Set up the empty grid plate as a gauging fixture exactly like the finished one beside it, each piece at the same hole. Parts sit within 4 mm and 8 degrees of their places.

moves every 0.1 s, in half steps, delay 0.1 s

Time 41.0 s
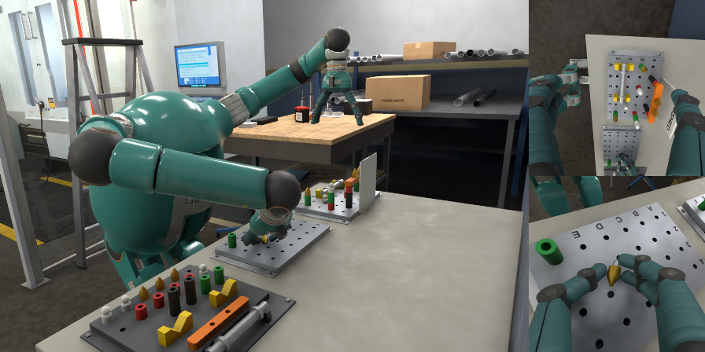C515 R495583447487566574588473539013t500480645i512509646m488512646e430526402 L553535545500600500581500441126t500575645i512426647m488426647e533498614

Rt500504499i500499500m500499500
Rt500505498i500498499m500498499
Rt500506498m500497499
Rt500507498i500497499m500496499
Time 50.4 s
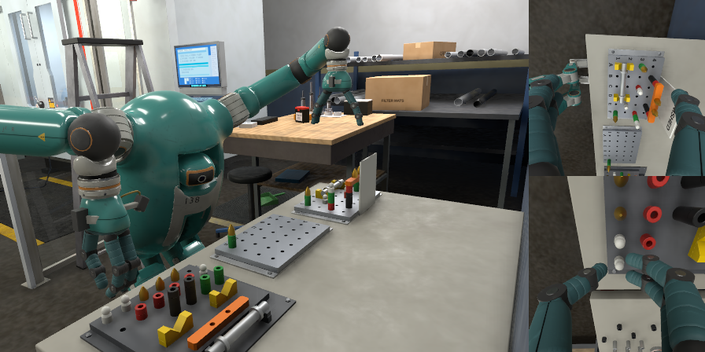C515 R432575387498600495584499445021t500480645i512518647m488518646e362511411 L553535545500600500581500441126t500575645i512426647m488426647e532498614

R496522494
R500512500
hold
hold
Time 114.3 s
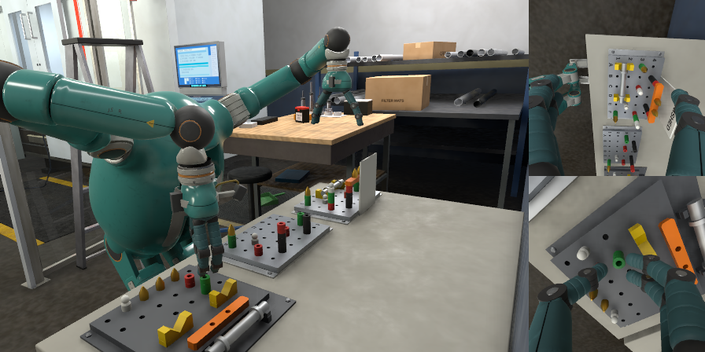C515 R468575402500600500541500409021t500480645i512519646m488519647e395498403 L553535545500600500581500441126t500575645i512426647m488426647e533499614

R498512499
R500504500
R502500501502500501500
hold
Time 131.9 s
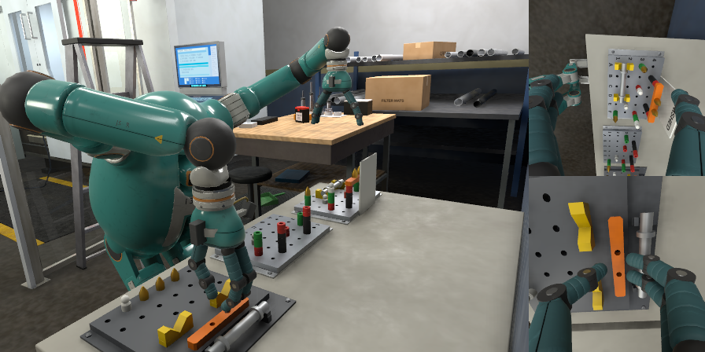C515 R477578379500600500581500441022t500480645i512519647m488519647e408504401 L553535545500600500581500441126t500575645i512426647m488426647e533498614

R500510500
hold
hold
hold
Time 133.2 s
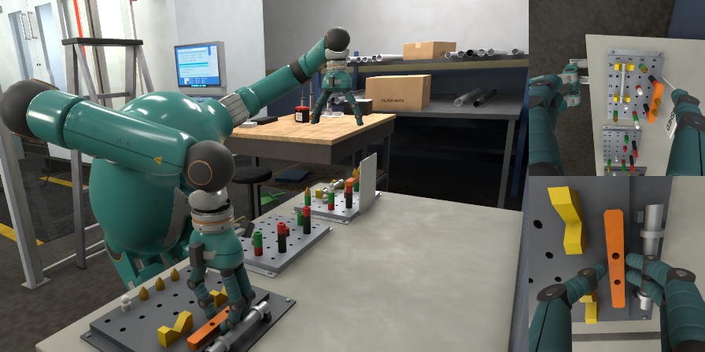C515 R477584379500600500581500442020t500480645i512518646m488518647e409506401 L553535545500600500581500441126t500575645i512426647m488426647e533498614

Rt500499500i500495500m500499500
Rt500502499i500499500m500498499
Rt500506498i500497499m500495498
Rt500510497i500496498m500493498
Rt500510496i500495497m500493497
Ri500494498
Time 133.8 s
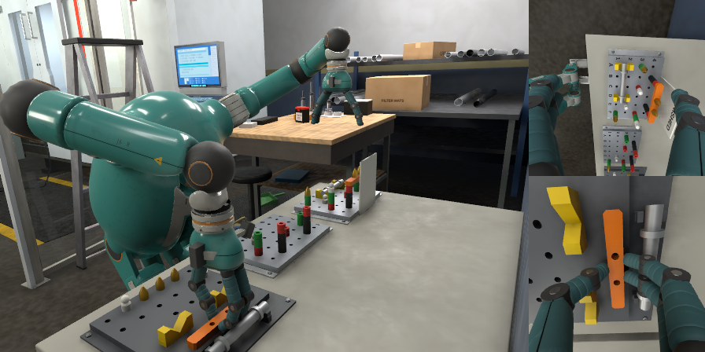C515 R477584379500600500581500442014t500483645i512515647m488514647e409506401 L553535545500600500581500441126t500575645i512426647m488426647e533498614

Rt500509497m500492497
Ri500493498
hold
hold
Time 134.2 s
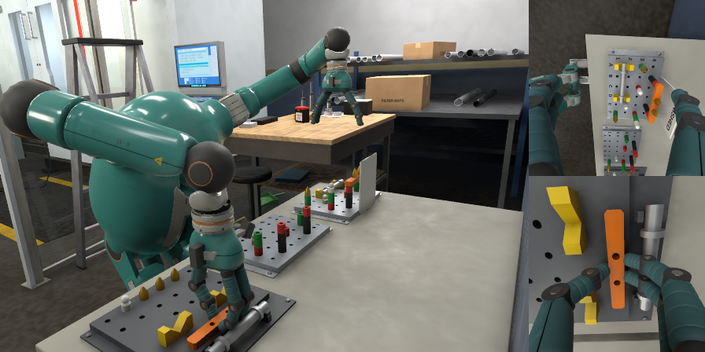C515 R477584379500600500581500442014t500484645i512515646m488514647e409506401 L553535545500600500581500441126t500575645i512426647m488426647e533498614

R500484500
R501464503
R505446513
R514434528e502470510
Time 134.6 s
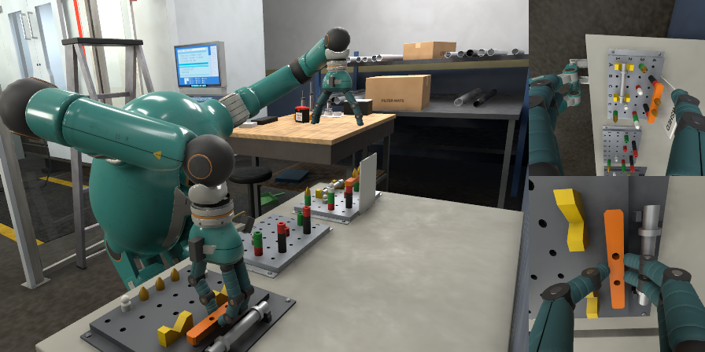C515 R477580379500600500581500442014t500484645i512515646m488514647e408505401 L553535545500600500581500441126t500575645i512426647m488426647e533498614

R526434551
R537442571
R540454583
R543460587
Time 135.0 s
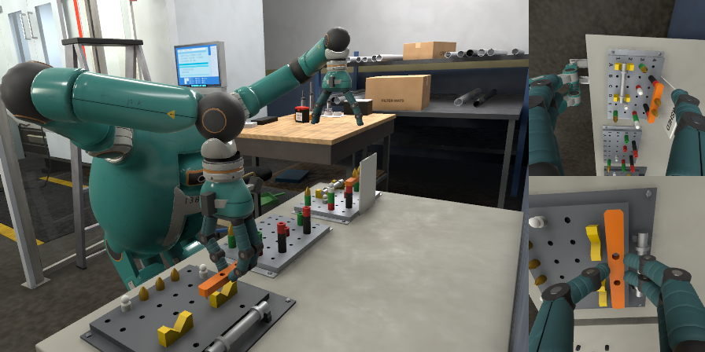C515 R482567389500600500582500442014t500484645i512515646m488514647e410499403 L553535545500600500581500441126t500575645i512426647m488426647e532498614

R546468590498500499500e539472520
R545476592e545472522
R544480594e547476523
R547482593e550480524
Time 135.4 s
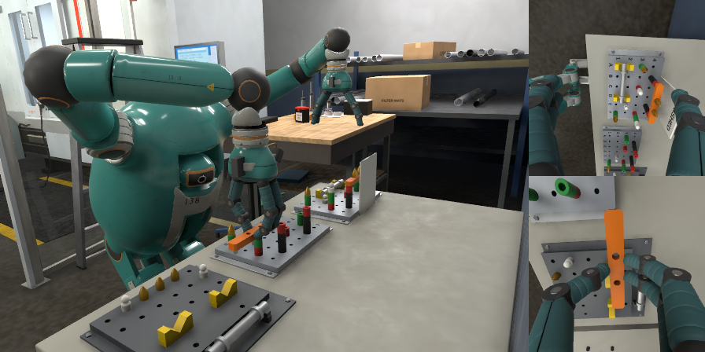C515 R492560409500600499581499442014t500484645i512515646m488514647e418493407 L553536545500600500581500441126t500575645i512426647m488426647e533499614

R545492592e556484527
R546494594e558484532
R546500594e561486536
R544508589e561494536
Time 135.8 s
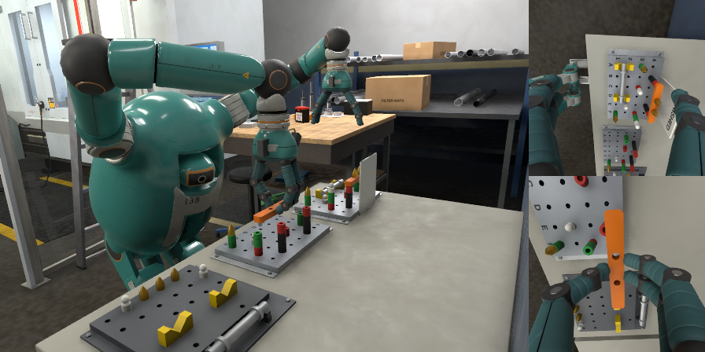C515 R502557430500600499582499442014t500484645i512515646m488514647e430489413 L553535545500600500581500441126t500575645i512426647m488426647e533498614

R539516576e554498532
R527526558
R515526531
R504522511
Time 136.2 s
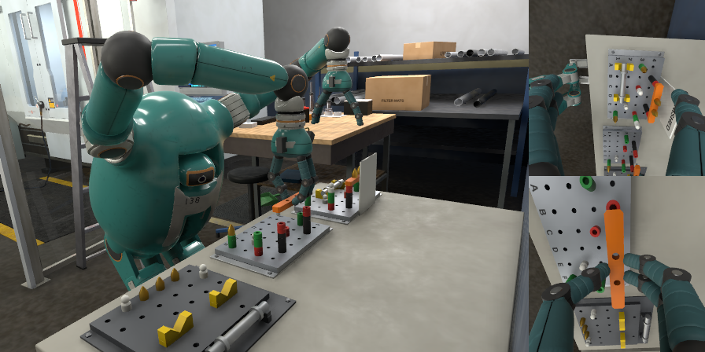C515 R510561446500600499581500442014t500484645i512515646m488514647e443489420 L553535545500600500581500441126t500575645i512426647m488426647e533498614

R500512500
hold
hold
R500502500
R501506498503498499500
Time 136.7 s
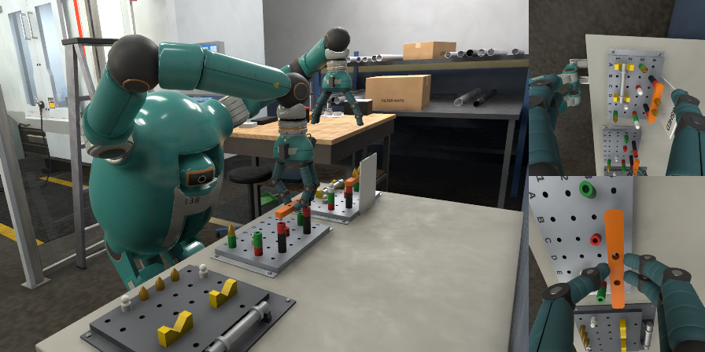C515 R511564448500600499581500442014t500484645i512515646m488514647e444490420 L553535545500600500581500441126t500575645i512426647m488426647e533498614

R501508498
R500508500500500500500
R500510500
R500510500
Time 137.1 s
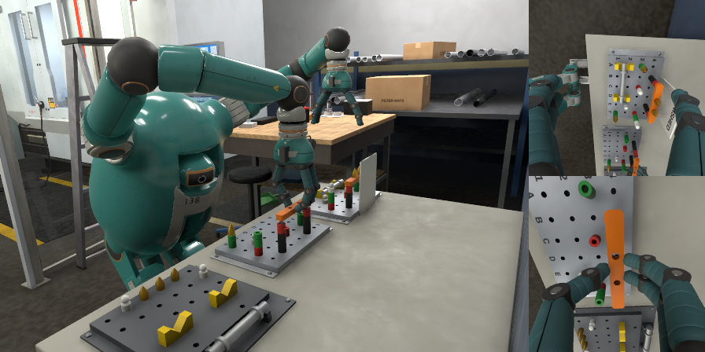C515 R511566447500600500582500443014t500484645i512515646m488514647e444491420 L553535545500600500581500441126t500575645i512426647m488426647e533498614

R498510499
R500508500
R500504500
hold
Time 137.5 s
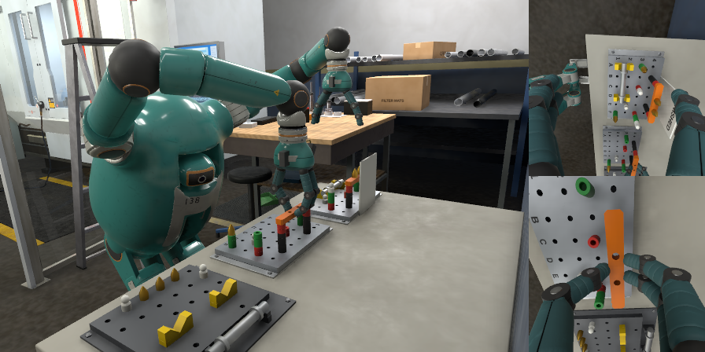C515 R511568447500600500582500443014t500484645i512515646m488514647e444492419 L553535545500600500581500441126t500575645i512426647m488426647e533498614

hold
R500502500t500504498i500497499m500496499
Rt500499500i500499500m500499500
Rt500498500i500502500m500502500
Rt500498500i500503500m500503500
Rt500498500i500503500m500503500
hold
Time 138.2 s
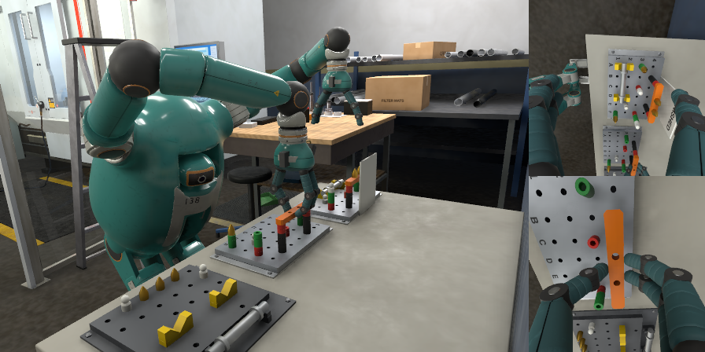C515 R511568447500600500582500442018t500482646i512516647m488516647e444492419 L553535545500600500581500441126t500575645i512426647m488426647e533498614

Rm500502500
Ri500501500
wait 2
R497484497
R490472487
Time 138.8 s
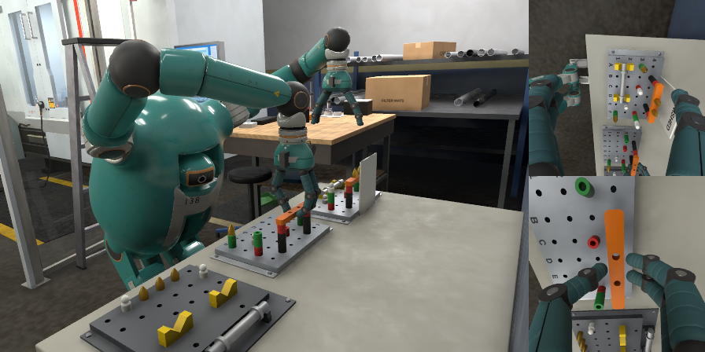C515 R511568447500600500582500443021t500480646i512519647m488519647e444492419 L553535545500600500581500441126t500575645i512426647m488426647e533498614

R476470465
R461476444e450492474
R453482429e439492471
R449488423
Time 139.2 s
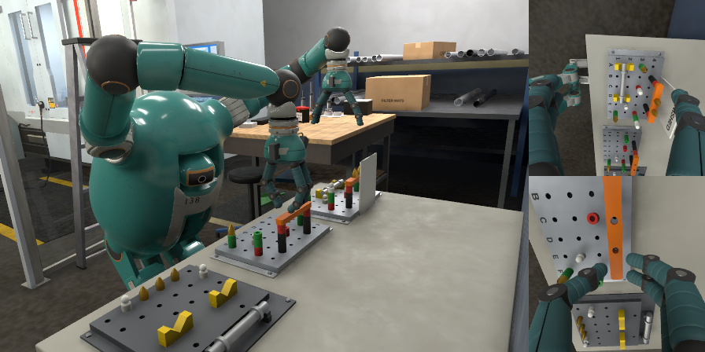C515 R505561438500600500582500443022t500480646i512519647m488519647e437490416 L553535545500600500581500441126t500575645i512426647m488426647e533498614

R448494420
R446498419
R446502419e436510476
R446504419e443510481
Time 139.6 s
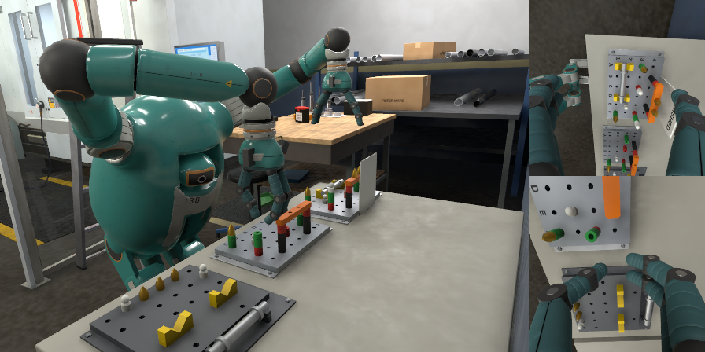C515 R493560421501600500582500443022t500480646i512519647m488519647e422492409 L553535545500600500581500441126t500575645i512426647m488426647e533498614

R448506420e442514483
R448510420499502502500
R448514420
R447516422
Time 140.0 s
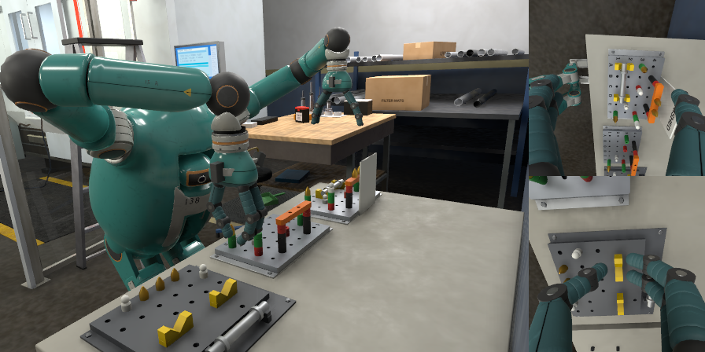C515 R481562403500600500581500442022t500480646i512519647m488519647e409495405 L553535545500600500581500441126t500575645i512426647m488426647e533499614

R447520422
R447524422e461516494
R449530423e467514496
R453536429e471516496
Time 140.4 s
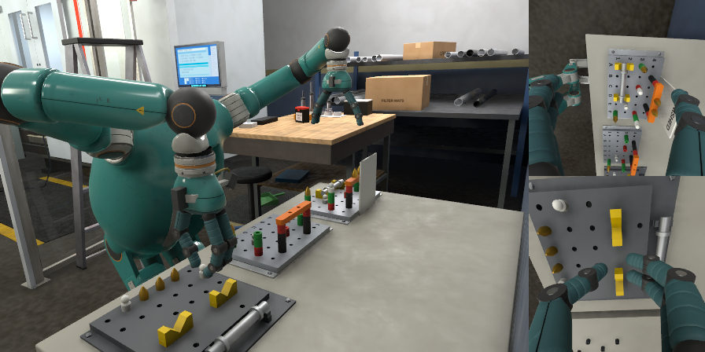C515 R469567386500600500581500442022t500480646i512519647m488519647e398500403 L553535545500600500581500441126t500575645i512426647m488426647e533498614

R463546445
R476548461
R485540478
R494524493
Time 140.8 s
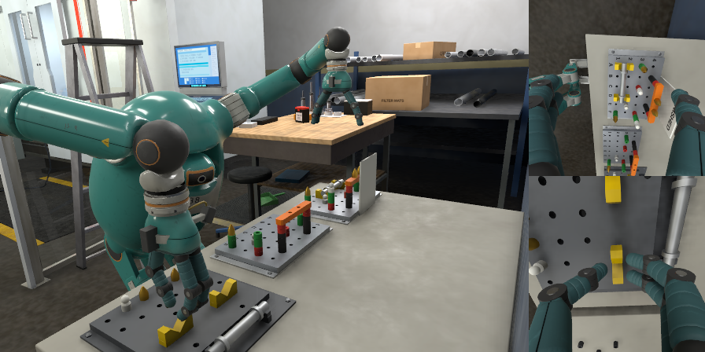C515 R462577375500600500581500442022t500480646i512519647m488519647e394503402 L553535545500600500581500441126t500575645i512426647m488426647e532498614

hold
R502502501
R502500501
hold
R500502500
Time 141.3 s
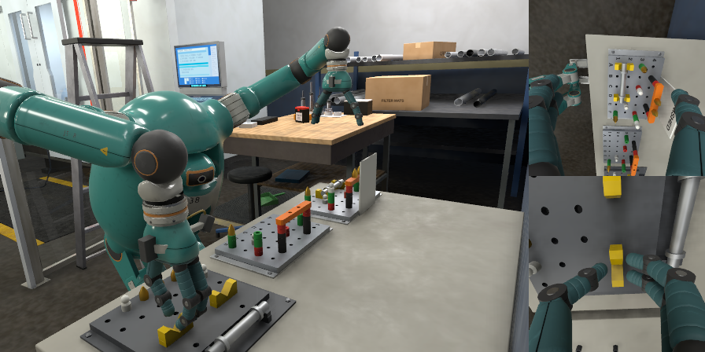C515 R462579375500600500581500442022t500480646i512519647m488519647e394504401 L553535545500600500581500441126t500575645i512426647m488426647e533498614

R500508500
R500516500
R499518502
R500514500
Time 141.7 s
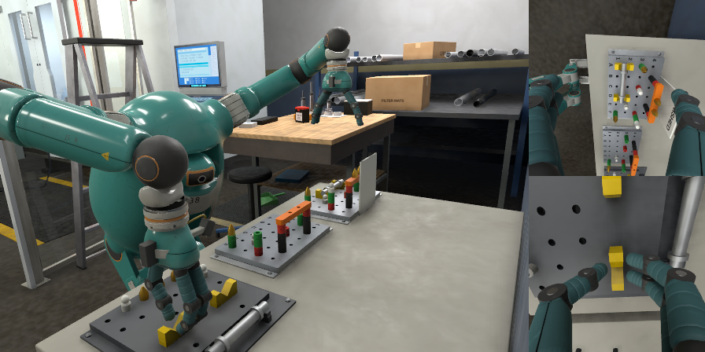C515 R462581375500600500581500442022t500480646i512519647m488519647e394505401 L553535545500600500581500441126t500575645i512426647m488426647e533498614

R502512501
R500512500
hold
R500502500
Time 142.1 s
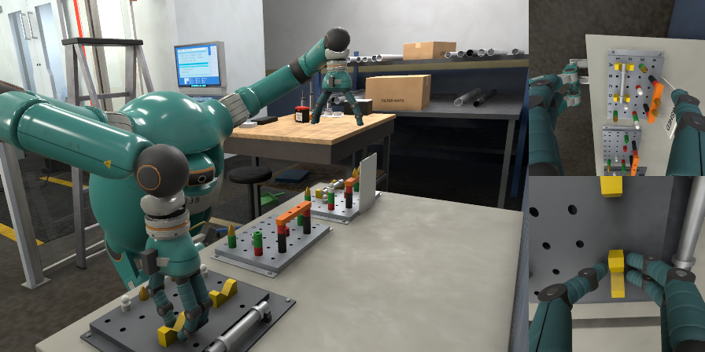C515 R462584375500600500581500442022t500480646i512519647m488519647e395506401 L553535545500600500581500441126t500575645i512426647m488426647e533498614

Rt500504500i500496500m500495500
Rt500505500i500495500
Rt500505500i500495500m500495500
Rt500505500i500495500m500494500
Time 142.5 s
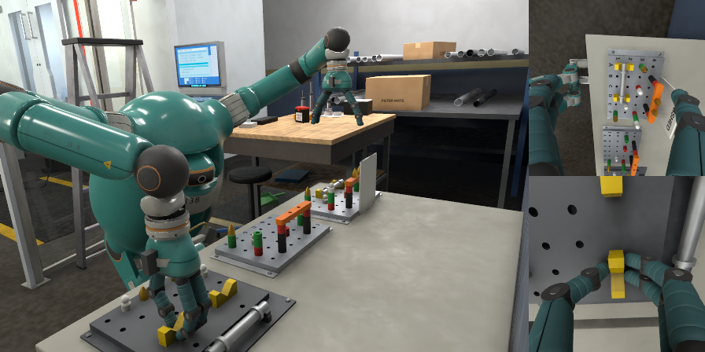C515 R462584375500600500581500442015t500484646i512516647m488515647e395506401 L553535545500600500581500441126t500575645i512426647m488426647e533498614

Rt500502499i500499499m500498499
Rt500505498i500496498m500496498
Rt500508496i500494497m500494497
Rt500509496m500493497
Ri500493498
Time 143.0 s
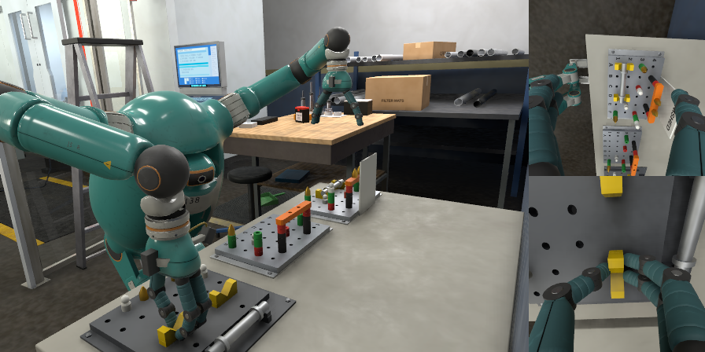C515 R462584375500600500581500442012t500485646i512514646m488514647e395506401 L553535545500600500581500441126t500575645i512426647m488426647e533498614

hold
hold
R500484500
R501466503499498502500
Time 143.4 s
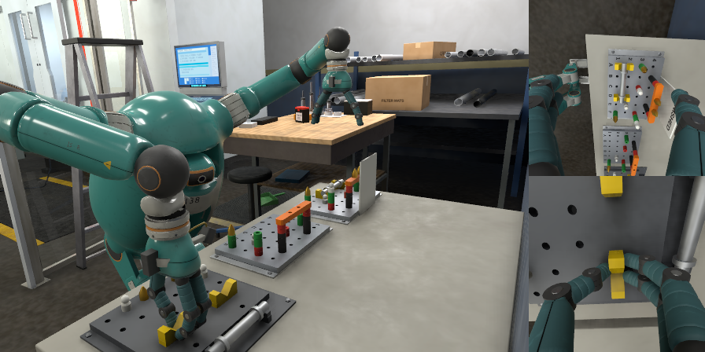C515 R462584375500600500581500442012t500485645i512514646m488514646e395506401 L553535545500600500581500441126t500575645i512426647m488426647e533498614

R507454518499490502500
R516450538500478500500
R526456560500470500500e504480506
R532466577500466500500e512476507
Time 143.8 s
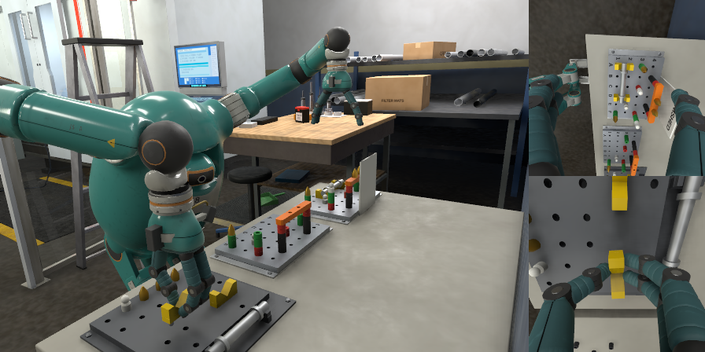C515 R464575379500600499586500449012t500485645i512514647m488514646e394504402 L553535545500600500581500441126t500575645i512426647m488426647e533498614

R535474585502464501500
R534480587502464501500
R536484588500464500500
R536488588500464500500
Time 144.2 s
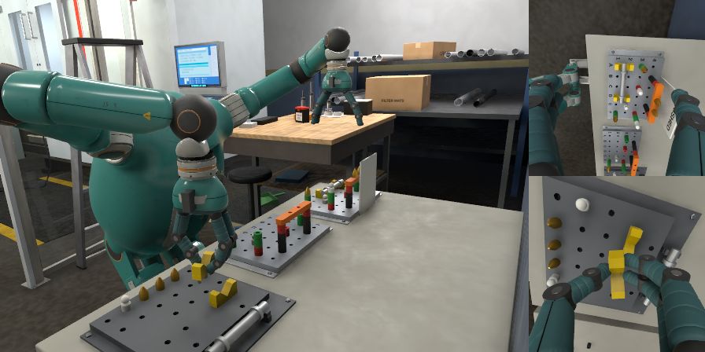C515 R471569397500600499597500474012t500485645i512514647m488514646e398499403 L553535545500600500581500441126t500575645i512426647m488426647e533498614

R538490589502464501500
R538492589502464501500e548480510
R535494590502464501500e553476514
R535494590502464501500
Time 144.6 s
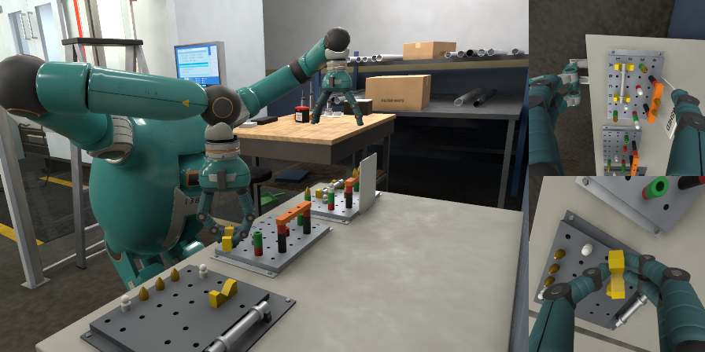C515 R479567416500600499600500501012t500485645i512514647m488514646e407496404 L553535545500600500581500441126t500575645i512426647m488426647e533499614

R536496588500464500500
R535500590500464500500
R537502590503464499500
R537504590503464499500e567490527
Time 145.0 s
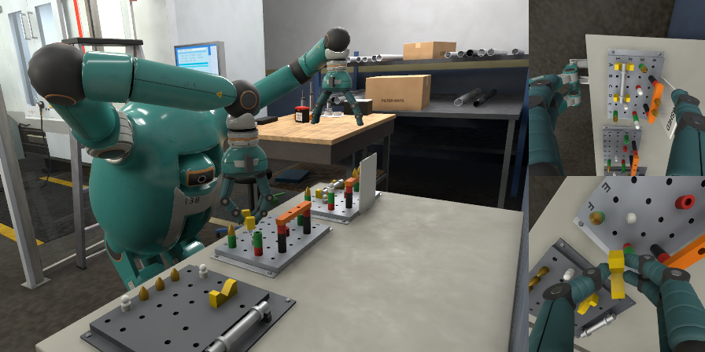C515 R487566436500600499596501529012t500485645i512514647m488514646e420493408 L553535545500600500581500441126t500575645i512426647m488426647e533498614

R536504588502464501500e571490533
R536506588500466500500e570494535
R536512588500466500500e572498540
R534516587502464501500e571504542
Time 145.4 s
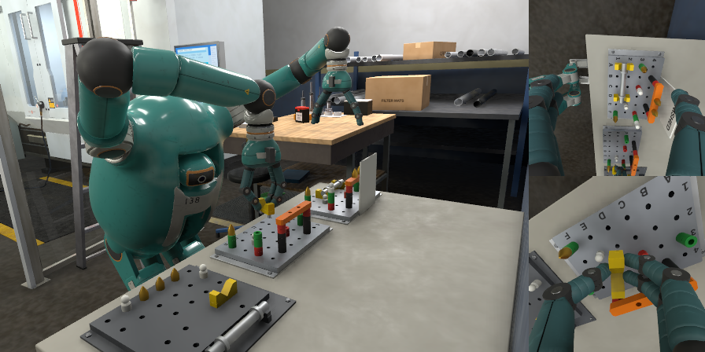C515 R495567456500600499584501554012t500485645i512514647m488514646e436491415 L553535545500600500581500441126t500575645i512426647m488426647e533498614

R534520587502464501500e569508546
R532528582501464498500
R524540561501470498500
R514544537500478500500
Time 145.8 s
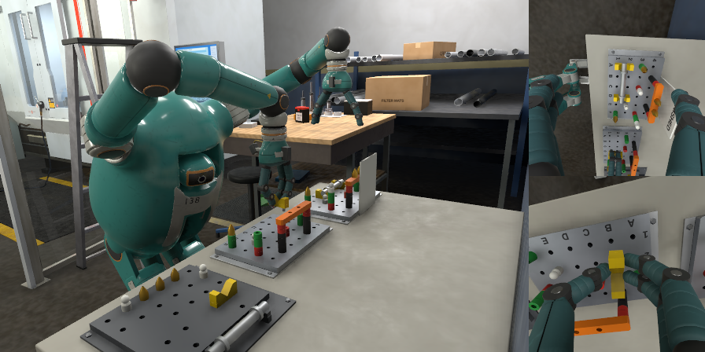C515 R502572475499600499566501575012t500485645i512514647m488514646e452493425 L553536545500600500581500441126t500575645i512426647m488426647e533498614

R505538518500488500500
R502524505
R500512500
hold
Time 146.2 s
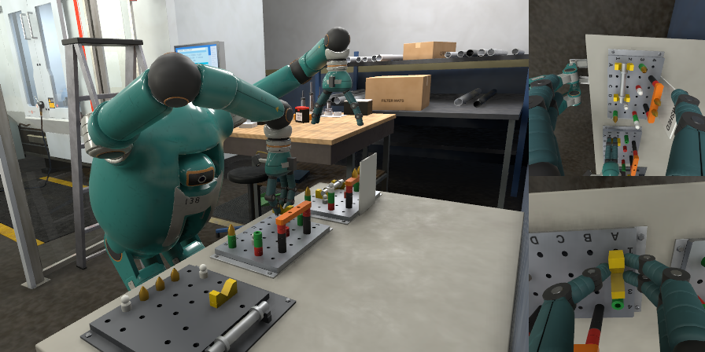C515 R504579480499600499558501581012t500485645i512514647m488514646e458498428 L553535545500600500581500441126t500575645i512426647m488426647e533498614

hold
hold
R498500499505500498500
R496502498509498495500
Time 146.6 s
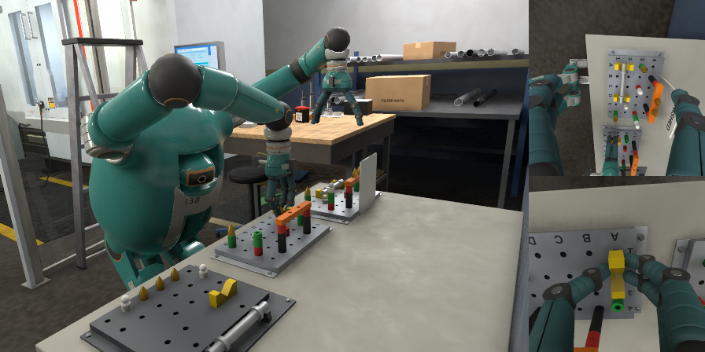C515 R504580480500600500558500581012t500485645i512514647m488514646e458498428 L553535545500600500581500441126t500575645i512426647m488426647e533498614

R497506497
R498510499
R500510500
R500510500
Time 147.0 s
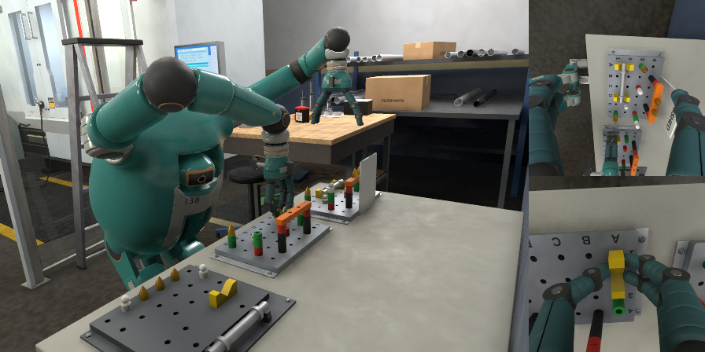C515 R504582479502600503558496582012t500485645i512514647m488514646e456499425 L553535545500600500581500441126t500575645i512426647m488426647e533498614

R500510500
R498510499
Re501498503
hold
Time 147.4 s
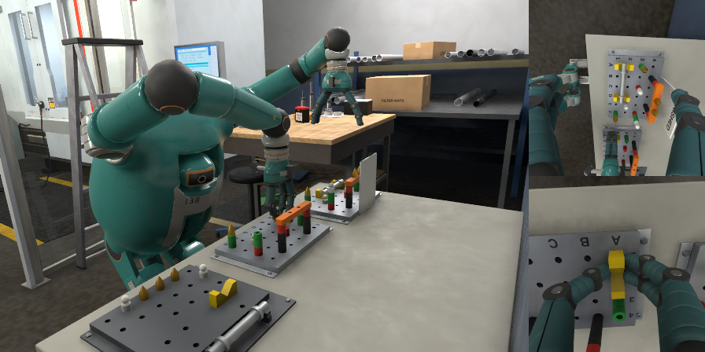C515 R504584479502600503558496582012t500485645i512514647m488514646e457501425 L553535545500600500581500441126t500575645i512426647m488426647e533498614

hold
hold
R500500500t500506498i500494498m500495498
Rt500502499i500498499m500498499
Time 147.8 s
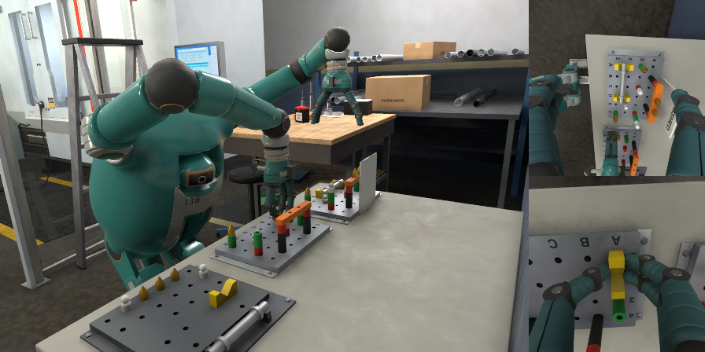C515 R504584479502600503558496582012t500485645i512514647m488514646e457500425 L553535545500600500581500441126t500575645i512426647m488426647e533499614

Rt500499500i500501500m500501500
Rt500498500i500502500m500502500
Rt500497500i500503500m500503500
Rt500497500i500503500m500503500
hold
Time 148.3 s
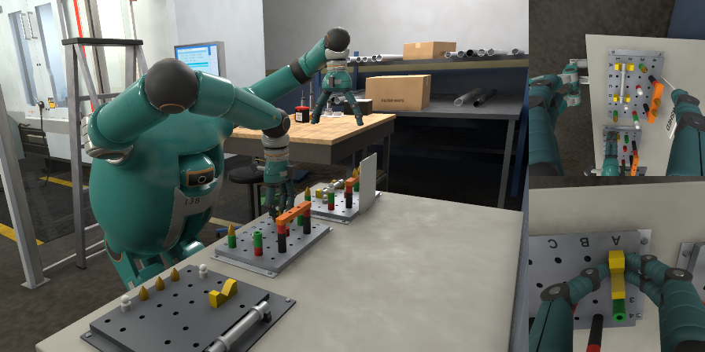C515 R504584479502600503558496582017t500482645i512517647m488517647e457500425 L553535545500600500581500441126t500575645i512426647m488426647e533499614

hold
Rt500499500m500501500
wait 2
R500484500
R499464497500502500500
R492448488500510500500
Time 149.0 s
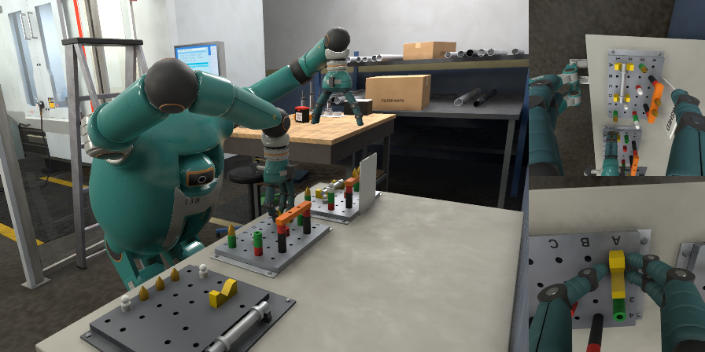C515 R504582479502600503558497582021t500480645i512519647m488519647e456500425 L553535545500600500581500441126t500575645i512426647m488426647e533499614

R481442474500518500500e461462485
R463448451500526500500
R446462430500534500500i500499500m500499500
R436476417501538503500t500504499i500496499m500497499
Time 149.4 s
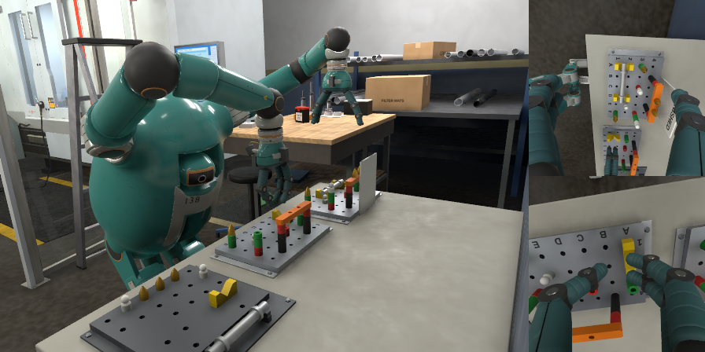C515 R499571473503600503567496574021t500480645i512519647m488519647e447492421 L553535545500600500581500441126t500575645i512426647m488426647e532498614

R435482415501538503500t500501500i500499500m500499500e403492453
R435490415499536502500t500503499i500497499m500497499e402498459
R434494416499536502500t500499500i500501500m500500501e401506463
R435498415499536502500e400512469
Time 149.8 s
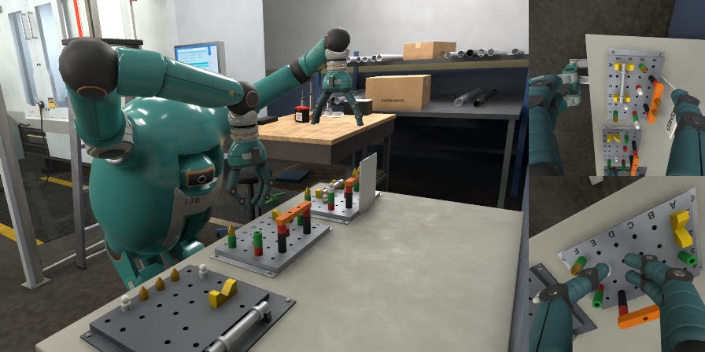C515 R485567455503600503586496552017t500482645i512517646m488517646e425491410 L553536545500600500581500441126t500575645i512426647m488426647e533499614

R435502415498536504500t500499501e401514476
R435502415498538504500
R434504416499538502500m500500499
R434508416499536502500
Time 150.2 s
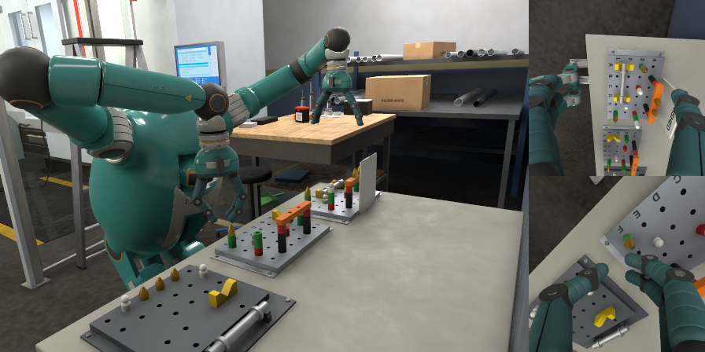C515 R470567436502600502597498525019t500482645i512517646m488517647e403495405 L553535545500600500581500441126t500575645i512426647m488426647e533498614

R435510415498536504500
R437514415497536503500
R436518417497536501500
R436524417499538502500
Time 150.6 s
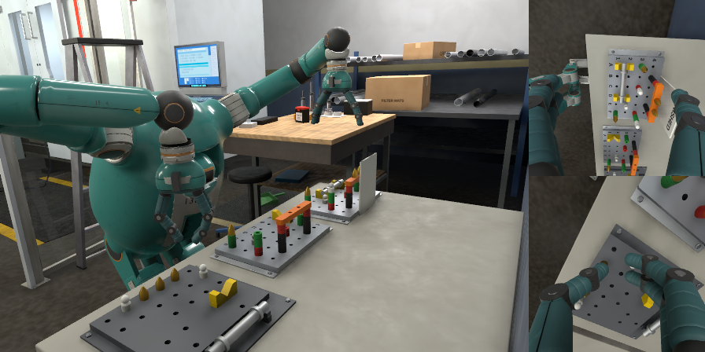C515 R456569418501600501600499498018t500482646i512517646m488517646e382502404 L553535545500600500581500441126t500575645i512426647m488426647e533498614

R439530421498536504500
R451538437497530503500
R467542457497524501500
R484534478497514501500
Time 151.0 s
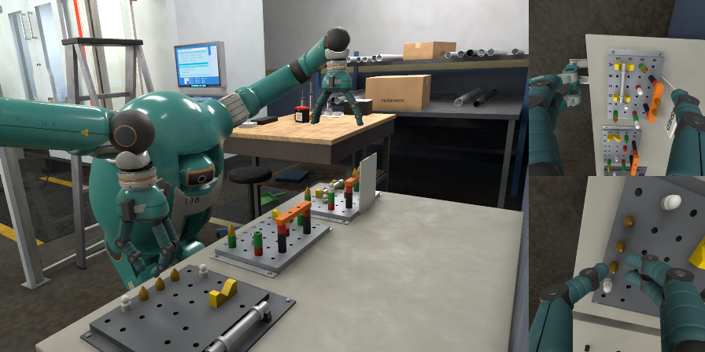C515 R443576401500600500596500471018t500482646i512517646m488517646e369508407 L553535545500600500581500441126t500575645i512426647m488426647e533498614

R494522493500506500500
R500510500
R500504500
hold
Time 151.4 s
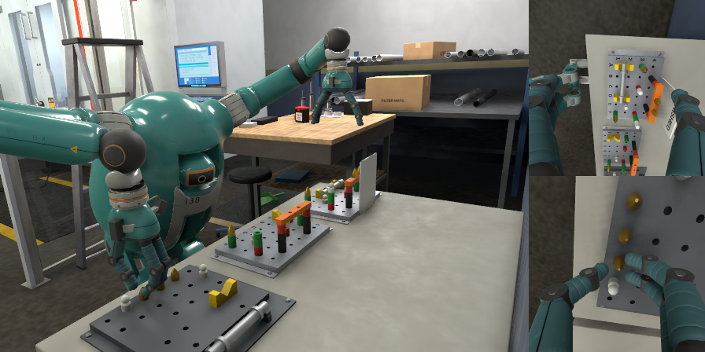C515 R440581398500600500594500465018t500482646i512517646m488517646e368509408 L553535545500600500581500441126t500575645i512426647m488426647e533498614

hold
R502508501
R502516501
R500512500
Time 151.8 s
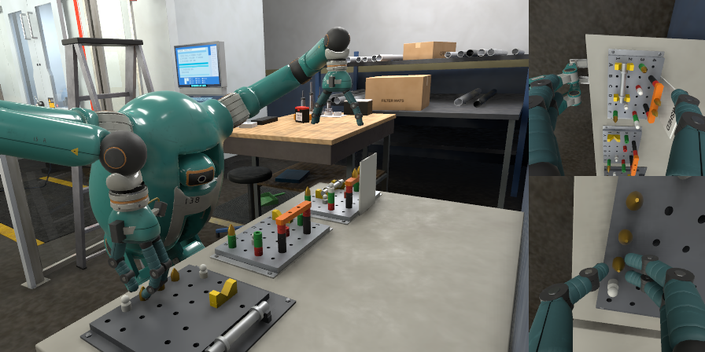C515 R441582398500600500594500465018t500482646i512517646m488517646e368509408 L553535545500600500581500441126t500575645i512426647m488426647e533498614

R499506502
R499504502
R500504500
hold
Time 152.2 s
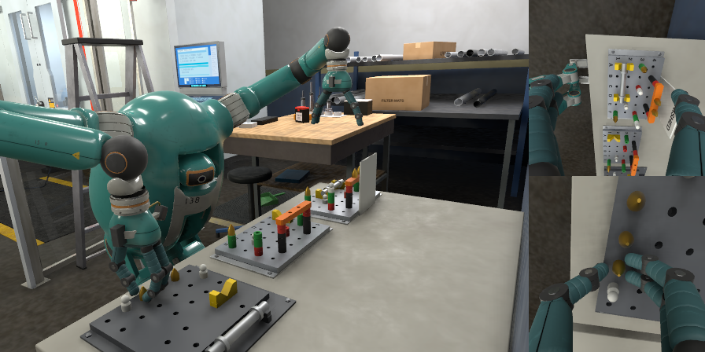C515 R441584399500600500594500465018t500482646i512517646m488517646e369509407 L553535545500600500581500441126t500575645i512426647m488426647e533498614

hold
Rt500505500i500496500m500497500
Rm500496500
Rt500505500i500496500
Rt500505500i500495500m500496500
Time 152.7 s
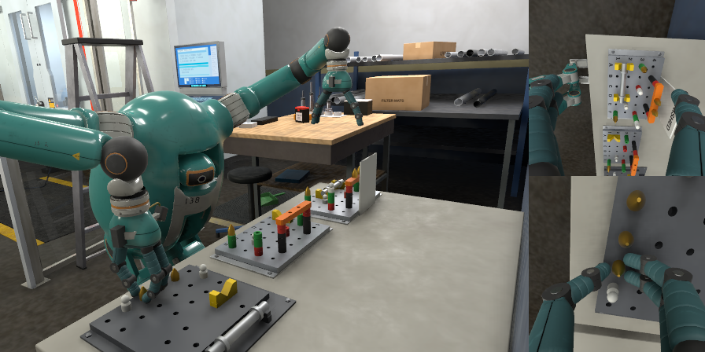C515 R441584399500600500594500465012t500486646i512514646m488515646e369509407 L553535545500600500581500441126t500575645i512426647m488426647e533498614

Rt500505500m500496500
Rt500500499i500495500m500496500
Rt500503498i500499499m500499499
Rt500507497i500497498m500497498
